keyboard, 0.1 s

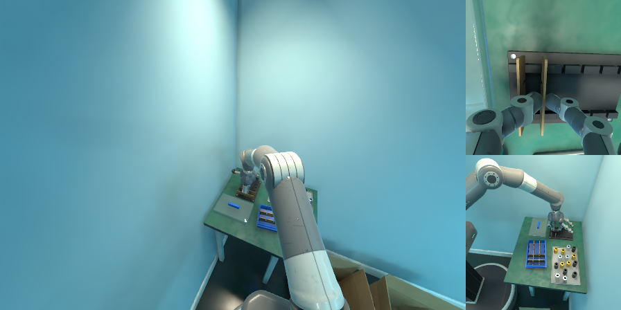R 94 790 655, 3 100 7, 40 -8 91, 1, tips 0 -13 176, 30 124 157, 0 11 179, -30 122 159. Base. Camera 1637, 0 62 79, 100 0 0

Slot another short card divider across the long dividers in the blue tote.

> r6 x1 thumb 0 4 -2 index 0 -3 2 middle 0 -5 -3 ring 0 -4 3
